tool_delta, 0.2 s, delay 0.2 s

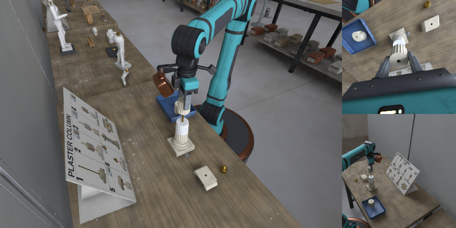R 55 458 558, 0 100 1, 30 1 -95, 46. Camera 717, 1 68 73, 100 -2 0

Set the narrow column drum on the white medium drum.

R500500512500500500496
